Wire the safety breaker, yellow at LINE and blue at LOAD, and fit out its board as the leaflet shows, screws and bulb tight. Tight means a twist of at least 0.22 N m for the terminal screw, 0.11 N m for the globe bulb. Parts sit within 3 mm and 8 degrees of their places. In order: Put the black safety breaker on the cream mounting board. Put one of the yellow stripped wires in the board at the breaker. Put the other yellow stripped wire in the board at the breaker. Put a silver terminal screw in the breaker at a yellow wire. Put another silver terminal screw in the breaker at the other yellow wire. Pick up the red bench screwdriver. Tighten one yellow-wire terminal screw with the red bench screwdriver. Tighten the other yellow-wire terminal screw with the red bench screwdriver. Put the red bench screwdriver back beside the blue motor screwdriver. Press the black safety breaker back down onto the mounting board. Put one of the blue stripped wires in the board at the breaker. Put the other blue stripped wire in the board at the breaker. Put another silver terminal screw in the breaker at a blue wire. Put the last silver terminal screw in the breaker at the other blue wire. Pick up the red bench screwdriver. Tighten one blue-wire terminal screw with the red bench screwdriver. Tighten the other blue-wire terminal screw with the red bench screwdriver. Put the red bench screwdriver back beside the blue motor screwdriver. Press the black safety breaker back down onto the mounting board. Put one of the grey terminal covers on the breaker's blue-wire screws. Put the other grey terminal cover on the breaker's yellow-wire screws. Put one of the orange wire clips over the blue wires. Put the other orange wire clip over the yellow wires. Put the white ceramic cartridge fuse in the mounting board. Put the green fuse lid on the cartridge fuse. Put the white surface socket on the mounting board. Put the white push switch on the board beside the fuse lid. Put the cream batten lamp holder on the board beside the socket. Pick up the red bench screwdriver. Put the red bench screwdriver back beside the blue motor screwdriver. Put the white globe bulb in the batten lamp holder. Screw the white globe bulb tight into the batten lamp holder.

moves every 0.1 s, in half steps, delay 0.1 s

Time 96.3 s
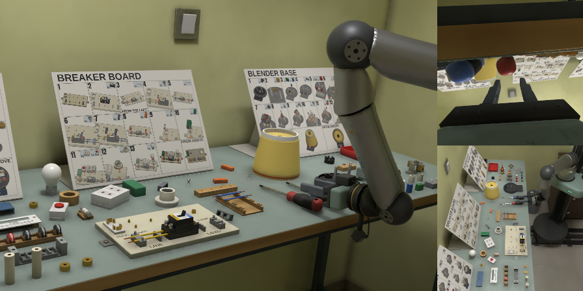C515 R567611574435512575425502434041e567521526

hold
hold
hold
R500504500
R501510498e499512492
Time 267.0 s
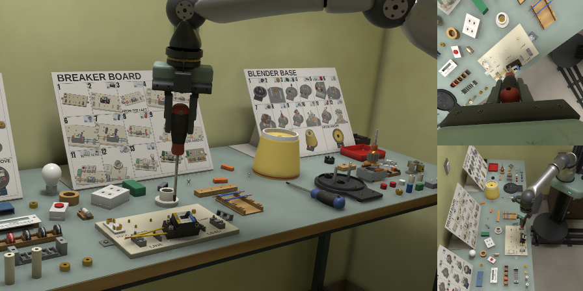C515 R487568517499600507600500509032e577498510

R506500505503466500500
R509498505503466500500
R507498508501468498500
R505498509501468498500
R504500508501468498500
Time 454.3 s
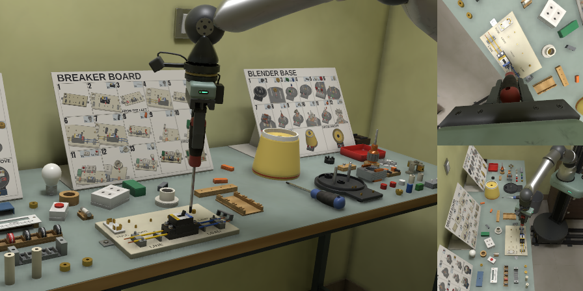C515 R495575521497600499486500599033e581488522

R500498500500418500500
R500500500500416500500
R500500500500416500500
R499500502500416500500
R498500499500416500500
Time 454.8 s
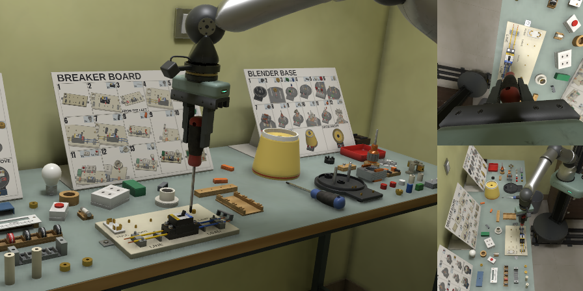C515 R496575521498600497415500552033e581489528

R500500500500418500500
R501500498502418501500
R501500498502432501500
R500498500500466500500
hold
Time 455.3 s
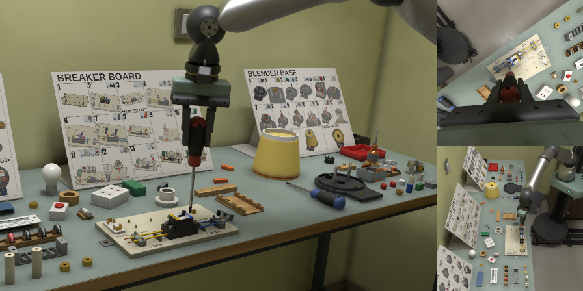C515 R496575521500600497401500485033e582489532

hold
R500500500500500500500
R500500500
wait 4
R501500498
hold
hold
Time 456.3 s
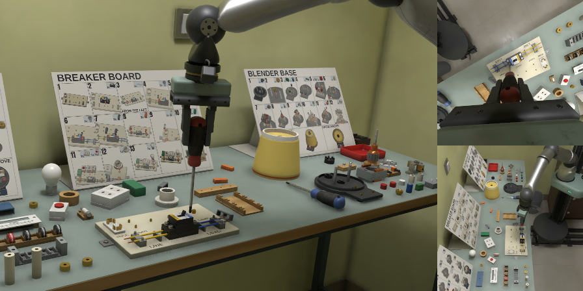C515 R496575521501600497403500476033e582490533

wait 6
R500502500
R498504499
R500506500
R500506500
R500506500
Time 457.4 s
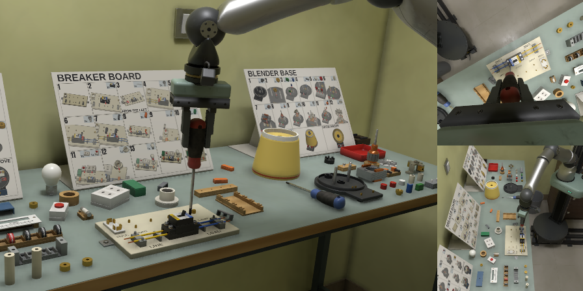C515 R496576521501600497403500476033e581490533

R500506500
R500506500
R500504500
R500506500
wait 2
R500500500
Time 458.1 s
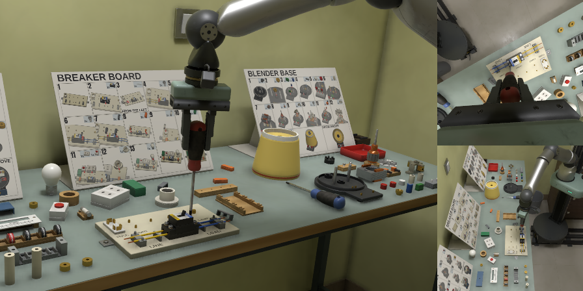C515 R496577521501600497403500476033e581490533

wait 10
R500502500
hold
R500504500
R500504500500504500500
R500504500500510500500
R500504500500514500500
R500504500500516500500
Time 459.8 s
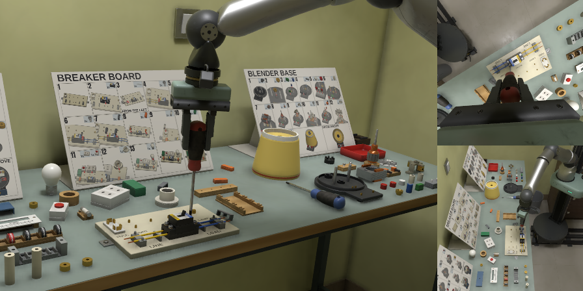C515 R497577521500600497402500480033e581490533

R500504500500516500500
R500504500500516500500
R500504500500516500500
R500504500500516500500
R500504500500516500500
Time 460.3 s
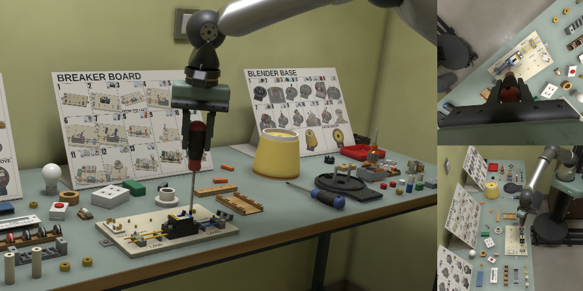C515 R496577521500600497400500494033e581490531

R500504500500516500500
R500504500500516500500
R500504500500516500500
R500504500500516500500
R500502500500518500500
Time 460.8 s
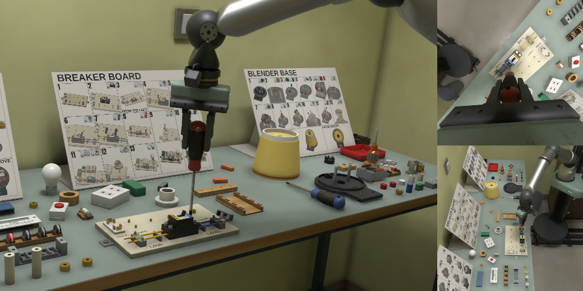C515 R496578521499600497401500511033e581490530

R500502500500518500500
R500504500500516500500
R500502500500516500500
R500502500500516500500
R500504500500516500500
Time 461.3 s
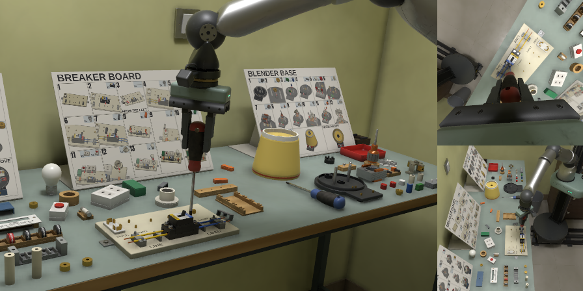C515 R496578521499600497403500525033e581489529

R500504500500516500500
R500504500500516500500
R500504500500516500500
R500504500500516500500
R500504500500516500500
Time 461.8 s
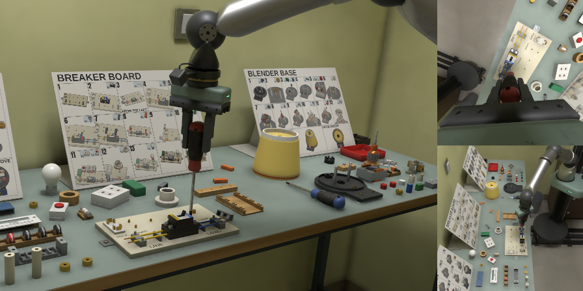C515 R496578521498600498409500541033e581489528

R500500500500494500500
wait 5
R500502500
R500504500
hold
R500506500
hold
hold
hold
hold
R500504500
hold
hold
R500506500
R500508500
hold
R500510500
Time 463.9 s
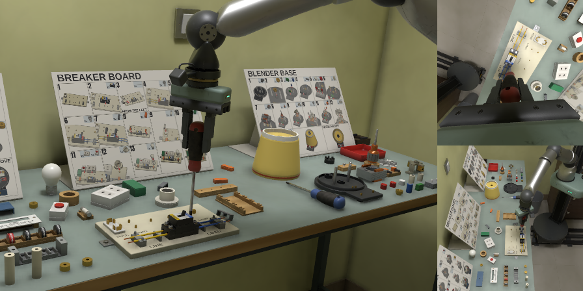C515 R496578521498600498408500540033e581489528

R500510500500508500500
R500510500500522500500
R500510500500532500500
R500508500500534500500
R500510500500536500500
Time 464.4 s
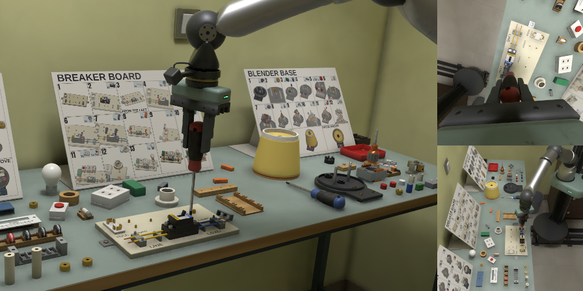C515 R496578521498600498417500555033e581489527

R500510500500536500500
R500508500500536500500
R500510500500536500500
R500510500500534500500
R500510500500536500500
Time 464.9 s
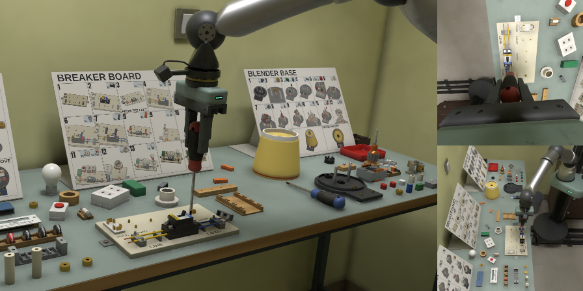C515 R496578521497600498437500578033e581489525

R500510500500536500500
R500510500500536500500
R500510500500536500500
R500510500500536500500
R500510500500536500500
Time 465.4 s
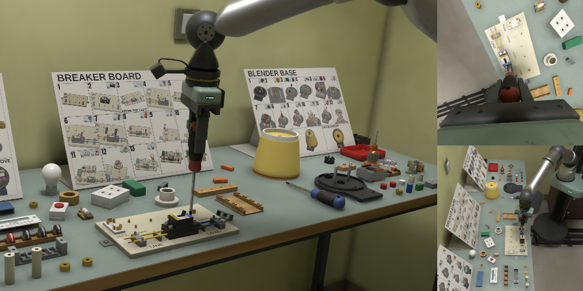C515 R496578521497600499469500595033e581489523

R500510500500536500500
R498510499501536498500
R498510499501536498500
R500510500500534500500
R500510500500536500500
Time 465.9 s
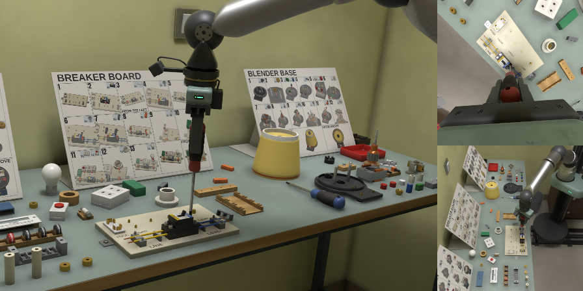C515 R495578521497600500499500600033e581489520

R500510500500536500500
R500510500500536500500
R500510500500536500500
R501508498500536500500
R500510500500536500500
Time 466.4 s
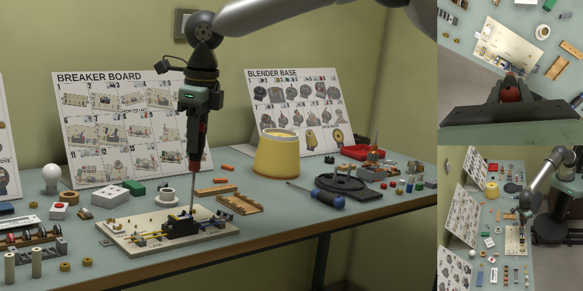C515 R495578521497600501536500593033e581489518

R501510498500534500500
R501510498500536500500
R501510498500536500500
R501508498500536500500
R501510498500536500500
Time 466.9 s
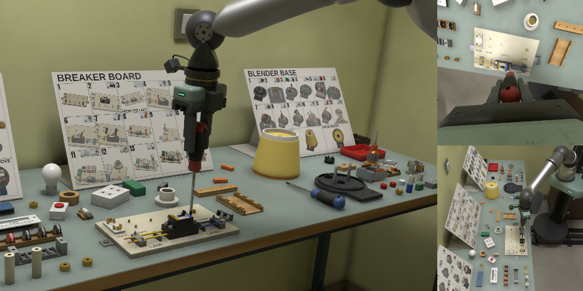C515 R495578521497600502562501579033e581489516

R501510498500536500500
R499510502498536499500
R499510502498536499500
R501510498500536500500
R498510499501536498500
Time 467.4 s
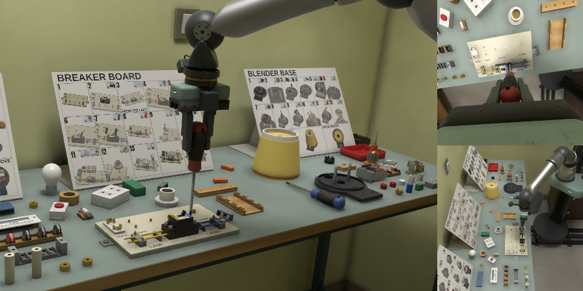C515 R495578522498600502586501551033e581490514

R500510497501534498500
R501510498500534500500
R500510500500536500500
R501508498500536500500
R501510498500536500500
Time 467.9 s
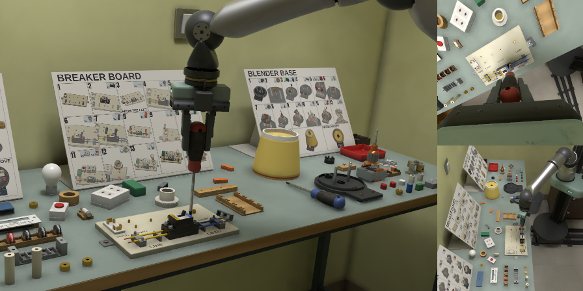C515 R495578522499600503598500520033e580490511

R501510498500536500500
R499508502498536499500
R499510502498536499500
R501510498500536500500
R502510497502536501500
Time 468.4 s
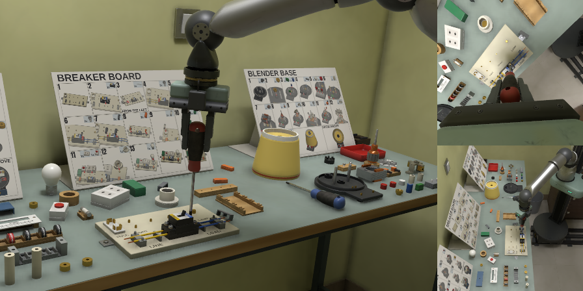C515 R495578522500600503599501489033e580491510

R503510500500536500500
R499510502498536499500
R499510502498536499500
R500510497501536498500
R501510496503536500500
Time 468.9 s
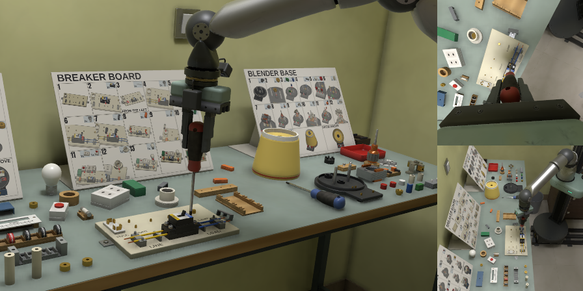C515 R496578522501600502589501454033e580491507

R503510500500534500500
R501510498500534500500
R499510502498536499500
R500510497501536498500
R501510498500536500500
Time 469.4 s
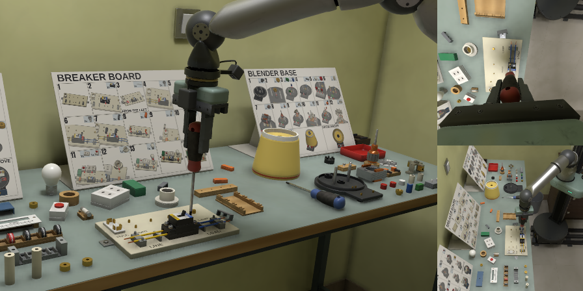C515 R496578522502600502569501427033e580492505

R501510498500536500500
R499510502498536499500
R501510498500536500500
R501510498500536500500
R501510498500536500500
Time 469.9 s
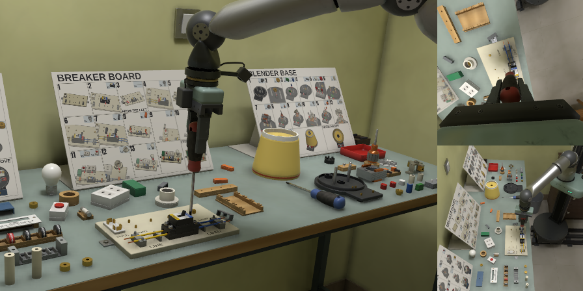C515 R496578522502600502544501410033e580492503

R500504503498528499500
R503500500500510500500
R498498499501496498500
R498498499501490498500
R502498501500492500500
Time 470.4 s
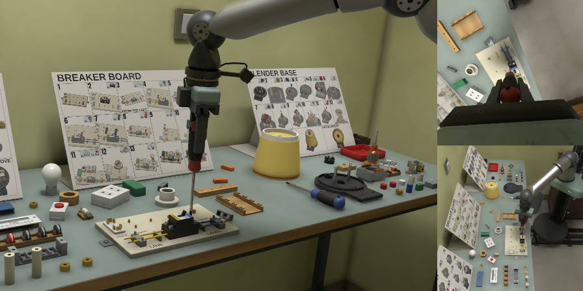C515 R496578522502600501528501404033e581493501

hold
R500494500
R500494500
R500496500
R500498500
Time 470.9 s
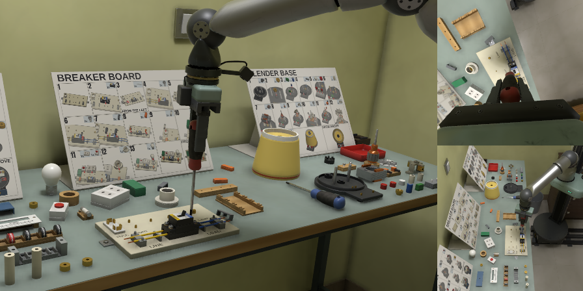C515 R496577522502600501531501405033e581492502

hold
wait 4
R500498500
R500498500500482500500
R500500500500448500500
R500500500500422500500
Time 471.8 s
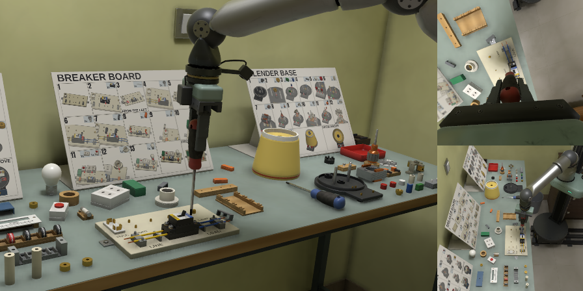C515 R496577522502600502542501409033e581492502

R500498500500412500500
R500498500500410500500
R498500499501412498500
R498500499501412498500
R503500500500412500500
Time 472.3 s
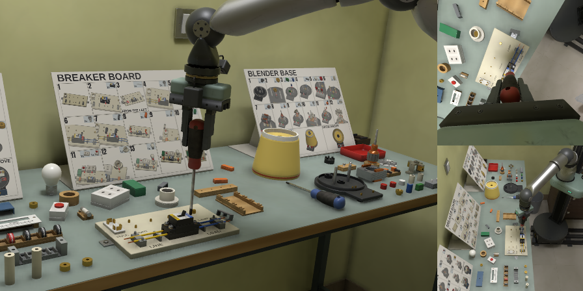C515 R495577522500600503595501470033e581490508

R502498501500412500500
R500500500500410500500
R500500500500410500500
R502498501500412500500
R502500501500412500500
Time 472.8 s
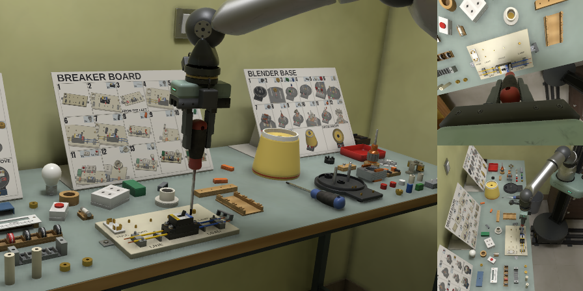C515 R495576522498600503585501553033e581489513

R502502501500412500500
R502500501500412500500
R498498499501412498500
R498498499501410498500
R502500501500410500500
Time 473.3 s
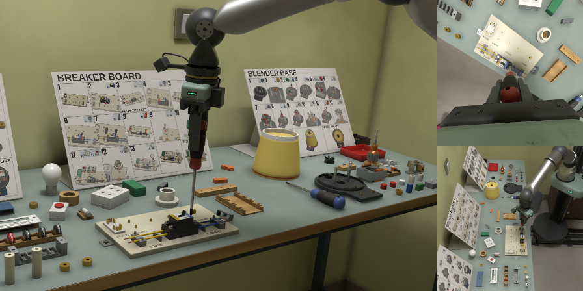C515 R495576521497600501525500597033e581488519

R500500500500412500500
R500500500500412500500
R500500500500410500500
R502498501500410500500
R500500500500412500500
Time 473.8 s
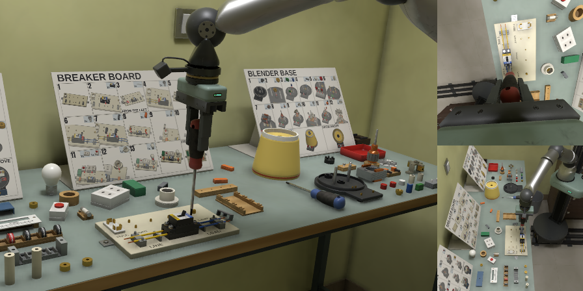C515 R496576521497600498436500577033e581488525

R500502500500412500500
R500500500500412500500
R500500500500412500500
R500500500500410500500
R499500502500410500500
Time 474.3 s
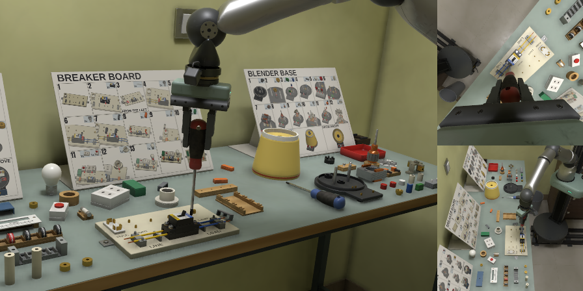C515 R497577521500600497400500503033e581489531

R499498502500428500500
R499498502500464500500
R500500500
hold
hold
hold
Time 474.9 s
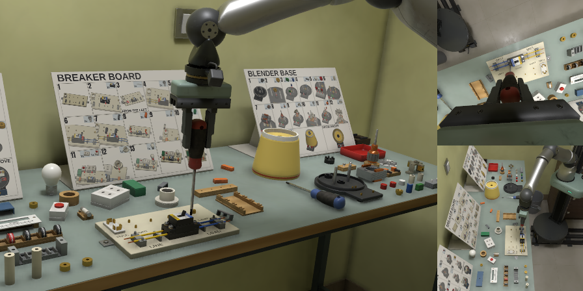C515 R497577521501600497408500462033e581490534

hold
hold
hold
hold
R497500500
hold
R500500500
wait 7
R498500499
hold
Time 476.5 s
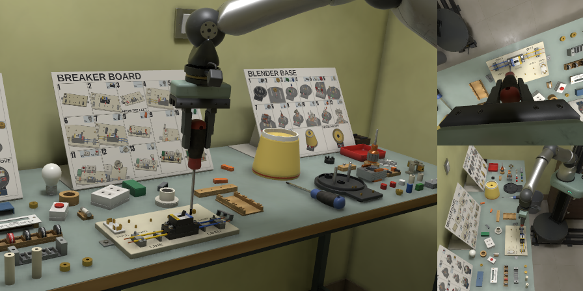C515 R497577521501600497407500462033e581490534

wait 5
R500502500
R500504500
R500506500
R500506500
R500506500
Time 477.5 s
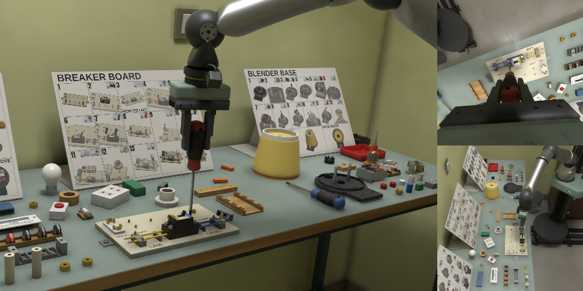C515 R496577521502600497407500462033e581491534

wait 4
R500506500
hold
hold
hold
R500508500
hold
R500510500500510500500
R500510500500534500500
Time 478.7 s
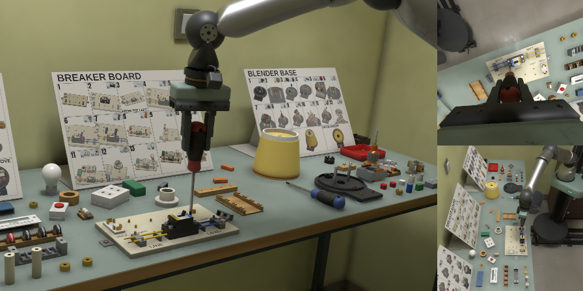C515 R496578521501600497407500462033e581491534

R500510500500550500500
R500510500500556500500
R500510500500558500500
R500510500500558500500
R500508500500558500500
